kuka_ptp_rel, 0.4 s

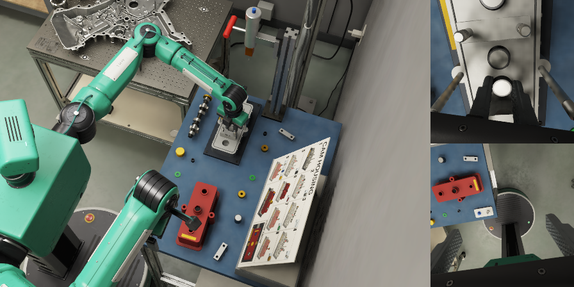R joints 126 15 -79 77 -58 115 -107, 501 -18 524, 0 0 -100, 0 -100 0, 110. L joints 81 84 -90 100 87 -81 91, 491 564 58, 0 0 -100, 96 -27 0, 24. Torso joints 627. Base. Camera 747 -351 1672, -16 45 -88, 94 34 1

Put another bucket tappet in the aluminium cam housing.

L: PTP_REL {A1 -0.08, A2 -0.09, A3 -0.05, A4 -0.02, A5 0.03, A6 -0.07, A7 0.06}
L: GRIP(39.2)
